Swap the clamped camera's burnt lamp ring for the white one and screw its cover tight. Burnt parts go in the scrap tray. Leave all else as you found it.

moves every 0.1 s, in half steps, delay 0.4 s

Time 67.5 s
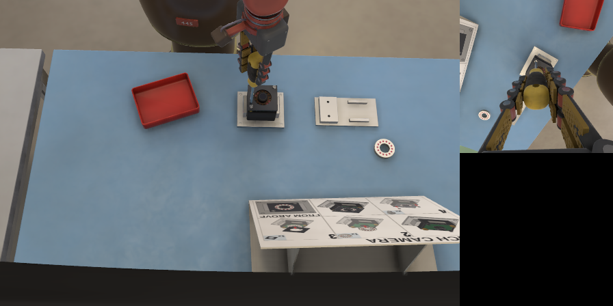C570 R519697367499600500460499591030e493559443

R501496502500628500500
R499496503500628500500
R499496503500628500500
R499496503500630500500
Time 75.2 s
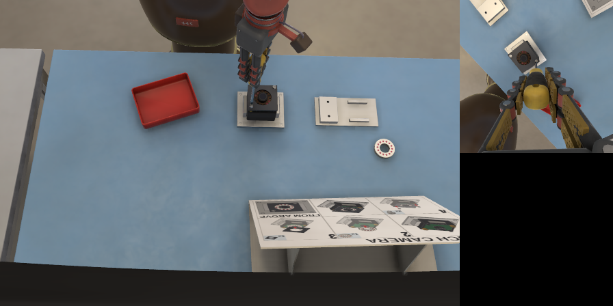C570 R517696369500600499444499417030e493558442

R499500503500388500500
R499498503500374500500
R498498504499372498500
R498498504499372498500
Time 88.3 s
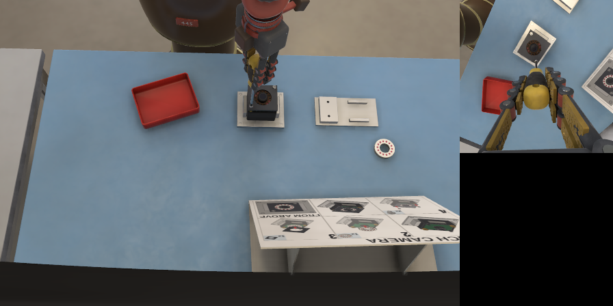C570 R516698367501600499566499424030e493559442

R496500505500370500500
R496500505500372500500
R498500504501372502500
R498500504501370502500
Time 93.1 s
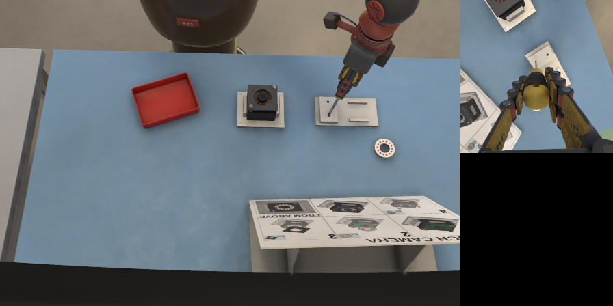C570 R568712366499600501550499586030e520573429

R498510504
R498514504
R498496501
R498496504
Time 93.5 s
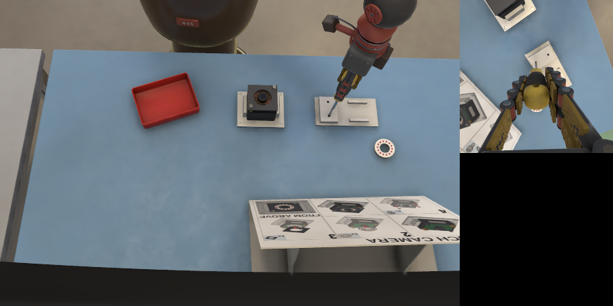C570 R569714366499600501550500586030e520573428

hold
hold
hold
hold
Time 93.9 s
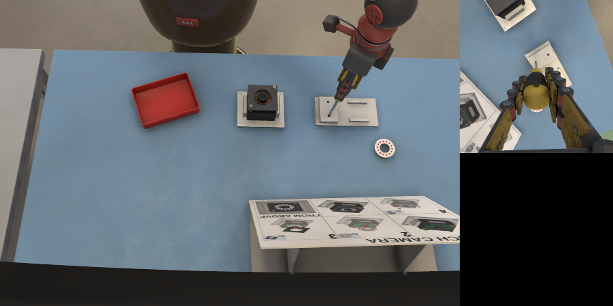C570 R569714366499600501550500586030e521574428

R498498504500500500526
hold
hold
R497498502502500499500
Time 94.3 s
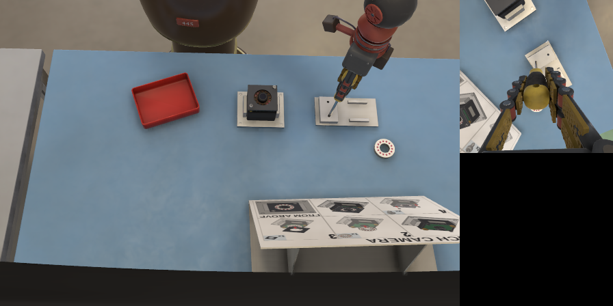C570 R569714366499600501550500586030e520573428

hold
hold
hold
hold
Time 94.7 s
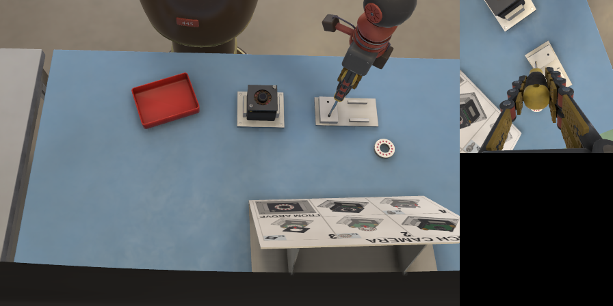C570 R568714366499600501550500586031e520573429

R499492503
R499474503
R498450501
R497422502
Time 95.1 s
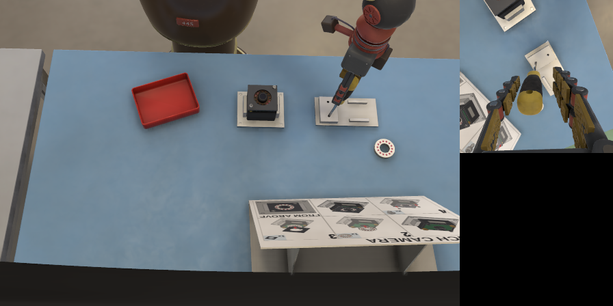C570 R568715366499600501550499586056e520574428

R495404503500504500500
R481402504500530500500
R465416507500562500529
R447452508500588500500
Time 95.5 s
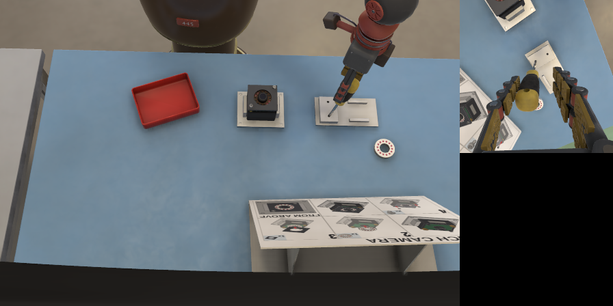C570 R569710366500600501550499586056e519572430

R439484510501602502500
R436512510503608501500
R438522509500610500500
R436524510500610500500
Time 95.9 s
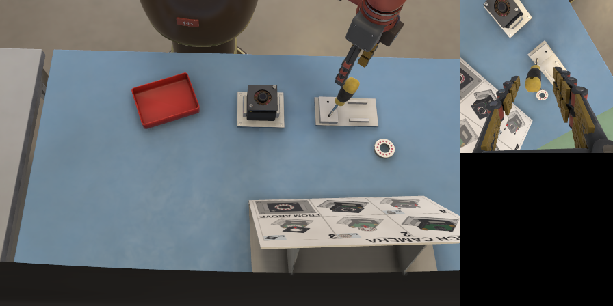C570 R565693366500600501566499575056e512564437

R434524511500610500500
R434526511500610500500
R436528510499608503500
R438532509499608503500
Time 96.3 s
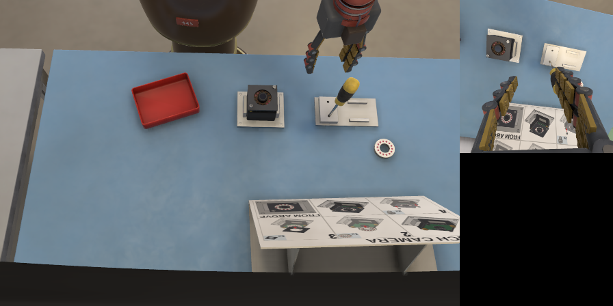C570 R552693368501600501599499511068e506561440

R438536509501606502500
R441552509500602500500
R443572510498592501500
R457590509498570501500
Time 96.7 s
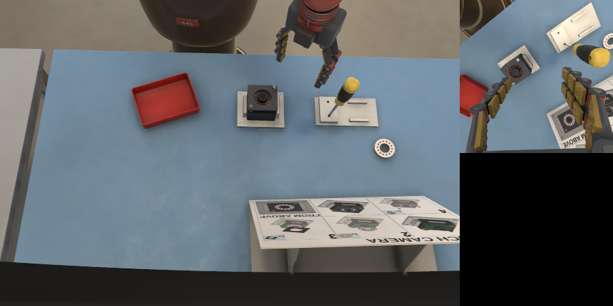C570 R538699371502600500579499439085e502561441

R472598507498546501500
R485584506500524500500
R496560505498510501500
R499530503
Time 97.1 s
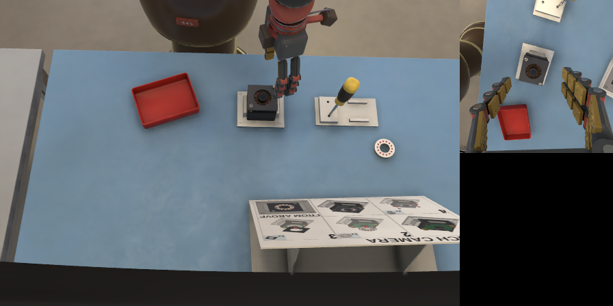C570 R527710373501600500520499402085e500564437

hold
hold
hold
hold
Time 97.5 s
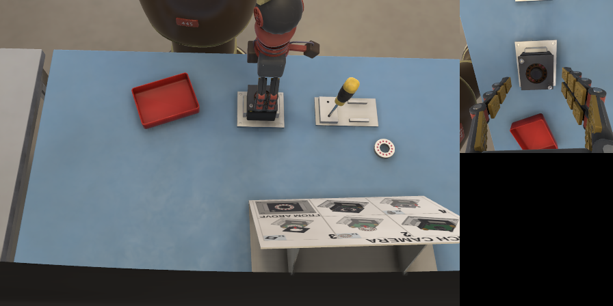C570 R523727374500600500498500400085e502571428

hold
hold
hold
R498496501
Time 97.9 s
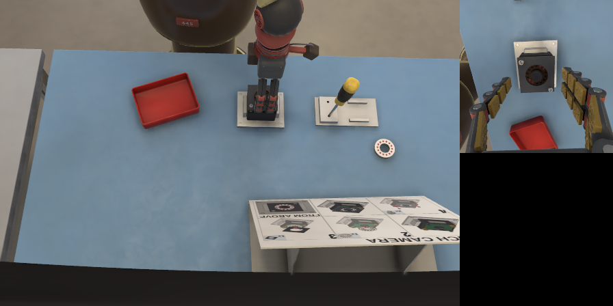C570 R523729375500600499498499400085e503572427

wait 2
R499498503
hold
R499504503
R498518504
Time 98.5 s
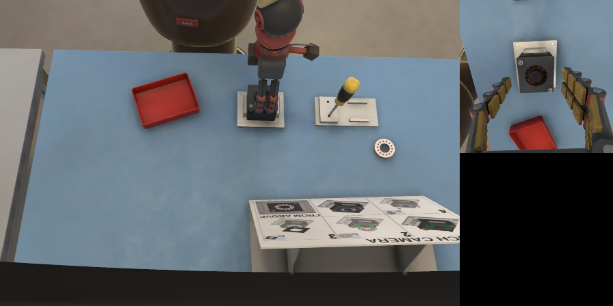C570 R523729374500600499498499400085e503572427

R498530504
R495536503
R496526500
R497512502
R499500503
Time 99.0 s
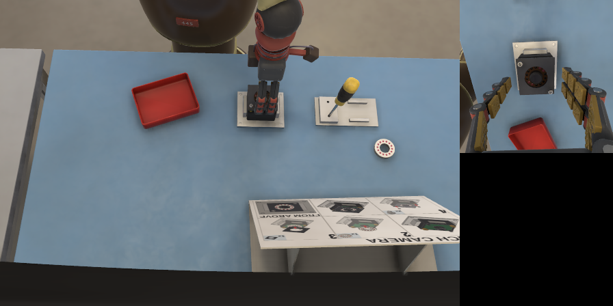C570 R523732374500600499498499400085e503573426

hold
R498496504500500500474
hold
R498498501
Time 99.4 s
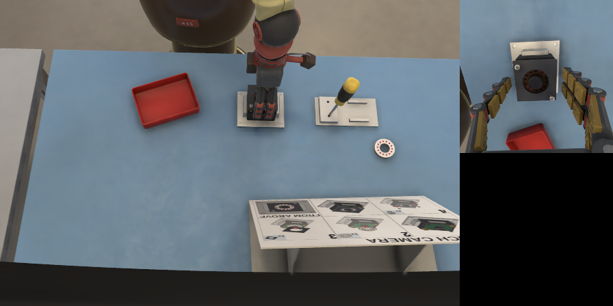C570 R523737374500600499498499400085e505577422

hold
hold
hold
hold
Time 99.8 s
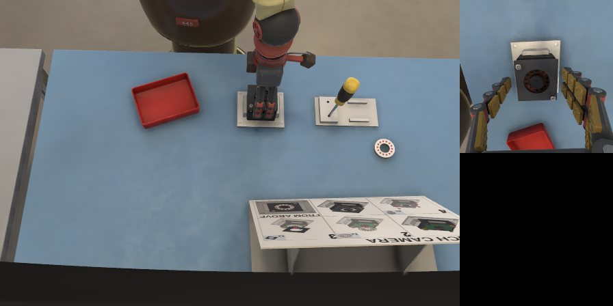C570 R523736375500600499498499400084e505577422

hold
hold
R498496501499500498490
hold
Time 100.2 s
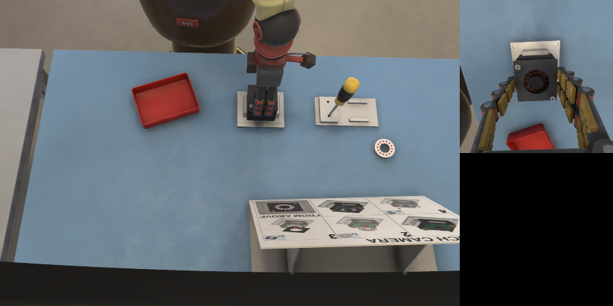C570 R523737374500600499498499400067e505577422

hold
hold
hold
hold
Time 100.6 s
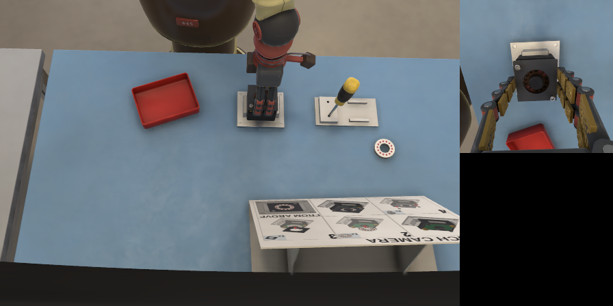C570 R523737374500600499498499400067e505577422

hold
R499494503
R499490503
R499488503
R498488504
R498488504
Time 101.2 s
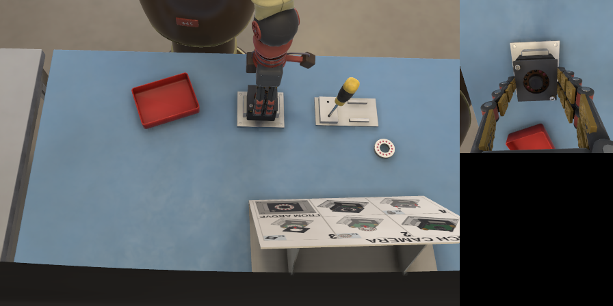C570 R523737374501600499498499400066e504577422

R497486502
R498488501
hold
R499496503
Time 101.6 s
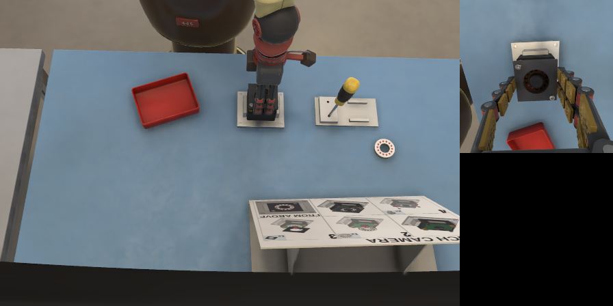C570 R523735375501600499498499400066e504576423

hold
hold
hold
hold
R498496504
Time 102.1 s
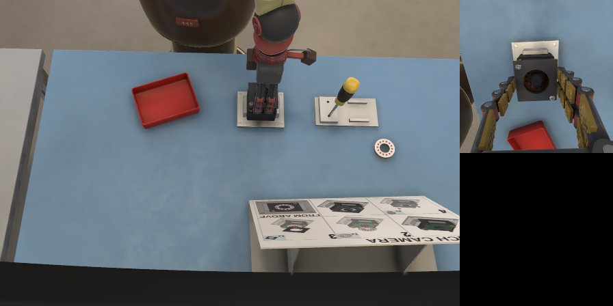C570 R523734374501600499498499400066e504575424

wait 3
R507484508
R522474517
R551476535500502500500
R575492553503504501500
R596504562
R605508561502502499500
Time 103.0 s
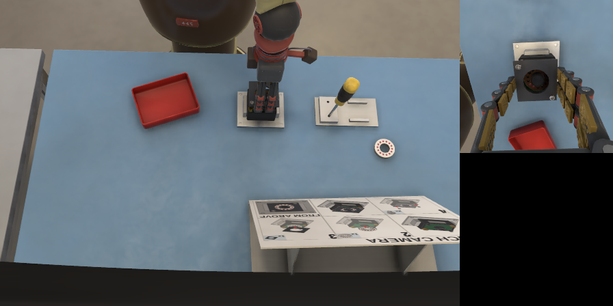C570 R524732375501600499498499400066e504574425

R610508556501504497500
R611506551
R615504537501504497500
R617502522501504497500
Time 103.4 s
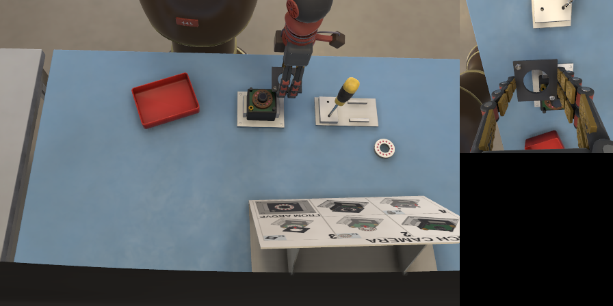C570 R540731385499600499496499400066e511573430

R616502497501504497500
R613500471501504497500
R594500438501504497500
R567504417501504497500
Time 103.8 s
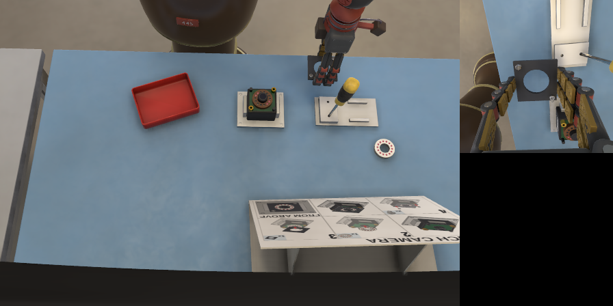C570 R563733393499600499494499400066e523576434

R528524417500504496500
R498544434
R488550463
R493542488
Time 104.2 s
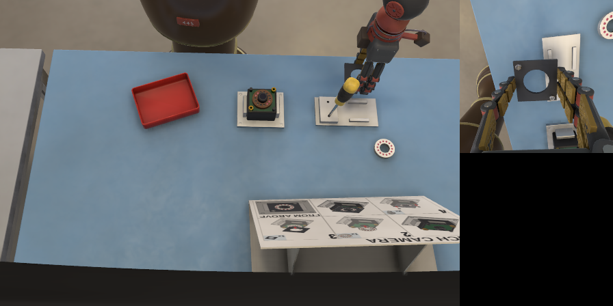C570 R584734385499600500491500400066e535583430

R498524501
R498508504
hold
hold
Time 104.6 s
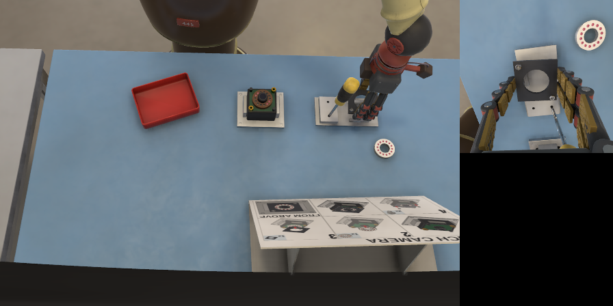C570 R585742374501600500489501401066e538592421

hold
hold
hold
R500510500
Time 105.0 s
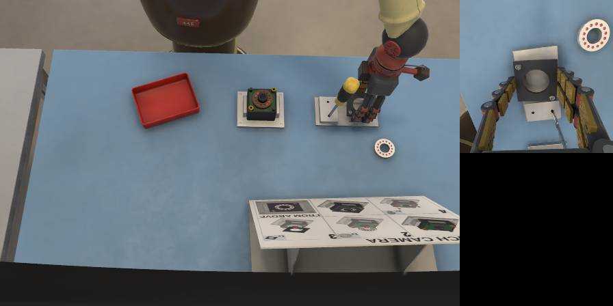C570 R585745374501600499490500401066e539594420

R501524497
R498528497
R499518498500500500516
R497508502
R498500504
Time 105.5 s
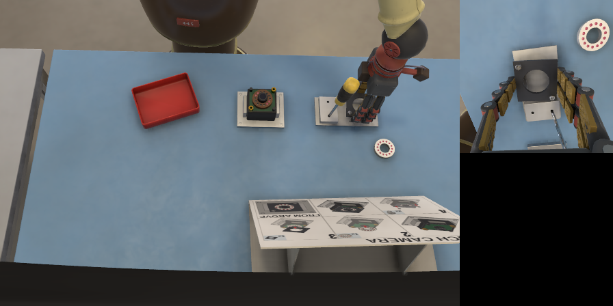C570 R585745373501600499490500401066e540595420

hold
hold
hold
hold
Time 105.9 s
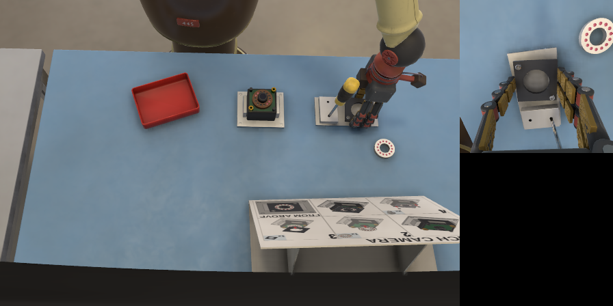C570 R586750373500600500490500401066e541598418

hold
hold
hold
R499474503
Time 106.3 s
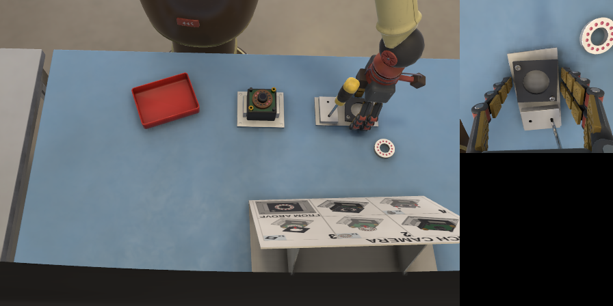C570 R585751373500600500490500401083e541598418

R499454510497500499480
R505450544
R500468586498498501500
R474474601501494502500
R438470592500494500500
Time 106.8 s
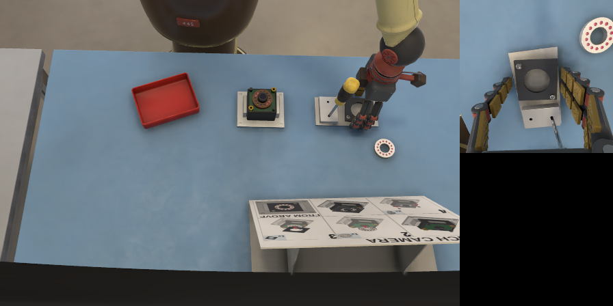C570 R586748373501600500490500401083e541598418

R404464566502494499500
R388460543
R382460516503496501500
R381462498501494502500
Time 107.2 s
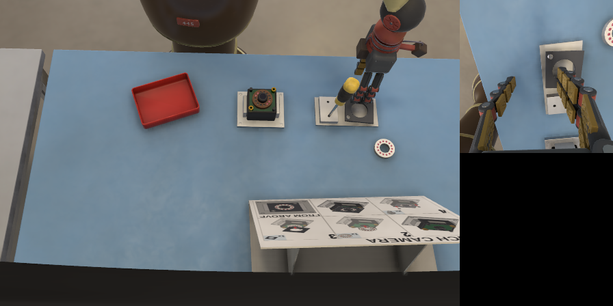C570 R583741388500600498492498400066e539589428

R382466477501494502500
R385468458501494502500
R389474442
R393478433501496502500
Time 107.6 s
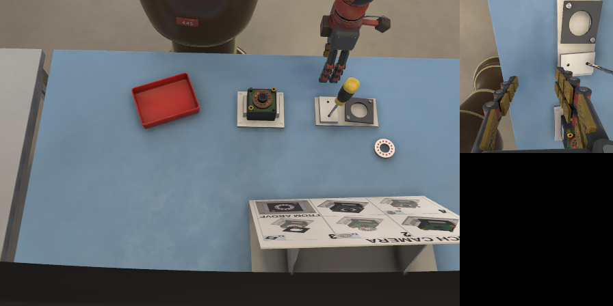C570 R561734396502600498495498400063e525577435

R402482428499496503500
R415488430499496503500
R441506447
R466520469499498503500
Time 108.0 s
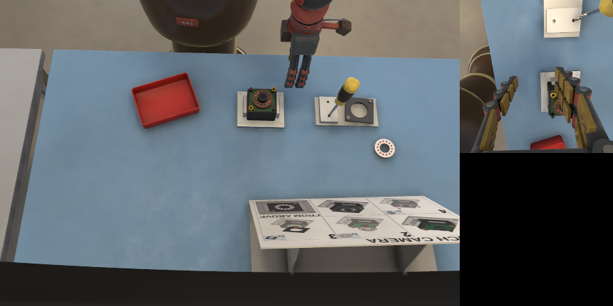C570 R539729387502600499499499400063e511571434

R484518489
hold
hold
hold
